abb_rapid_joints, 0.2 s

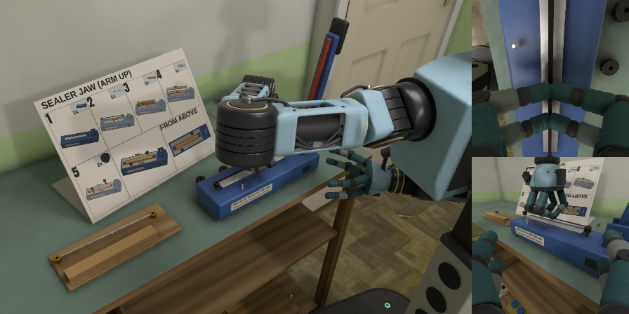R joints -29 11 -66 118 -67 -8 135, 206 196 93, 56 83 -2, 83 -56 1, 112, tips 19 -66 131, 19 66 131, -19 66 131, -19 -66 131. L joints 40 103 -55 135 -93 73 51, 310 362 71, 0 0 -100, 97 26 0, 0, tips 19 5 108, 19 -6 108, -19 -6 108, -19 5 108. Torso joints 653. Base. Camera -430 750 757, 71 -33 -62, -39 -92 4
T_ROB_R: MoveAbsJ [-28.7,11.1,-65.6,117.7,-67.3,-8.3,135.1], vmax, fine, tool0;
T_ROB_R: g_MoveTo 111.7;
T_ROB_R: Set_thumb [18.6,-65.9,131.1];
T_ROB_R: Set_index [18.6,65.7,131.2];
T_ROB_R: Set_middle [-18.6,65.7,131.2];
T_ROB_R: Set_ring [-18.6,-65.8,131.2];
T_ROB_L: MoveAbsJ [40.3,103.3,-55.1,135.5,-93.1,72.8,51.1], vmax, fine, tool0;
T_ROB_L: g_MoveTo 0.0;
T_ROB_L: Set_thumb [18.6,5.4,108.2];
T_ROB_L: Set_index [18.6,-5.7,108.2];
T_ROB_L: Set_middle [-18.6,-5.7,108.5];
T_ROB_L: Set_ring [-18.6,5.4,108.4];
Set_torso [652.9];
Set_base [0.0,0.0,0.0];

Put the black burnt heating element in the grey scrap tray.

T_ROB_R: Set_thumb [18.6,-65.8,131.2];
T_ROB_R: Set_ring [-18.6,-65.7,131.2];
T_ROB_L: MoveAbsJ [41.5,103.9,-53.5,135.7,-90.8,74.6,50.6], vmax, fine, tool0;
T_ROB_L: g_MoveTo 0.5;
T_ROB_L: Set_thumb [18.6,-3.3,100.4];
T_ROB_L: Set_index [18.6,7.1,96.3];
T_ROB_L: Set_middle [-18.6,8.3,96.4];
T_ROB_L: Set_ring [-18.6,-8.3,96.4];
Set_base [-0.1,0.0,0.0];
